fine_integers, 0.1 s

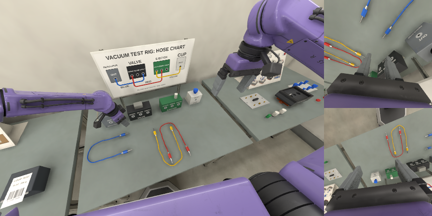R 382 -305 434, 0 0 -100, 0 100 0, 94. L 493 136 172, 11 -19 -98, 84 54 0, 40. Base. Head -10 50. Camera 126 -14 697, 63 -11 -77, -18 -98 0
38183,-30549,43419,-22,31406,29,9400,49251,13633,17237,14144,25849,-1601,3970,0,0,0,-1787,8798

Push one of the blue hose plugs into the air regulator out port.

38202,-30543,43414,-11,31408,17,9400,49293,16411,11471,16863,23693,-2354,3970,8,0,5,-1794,8783
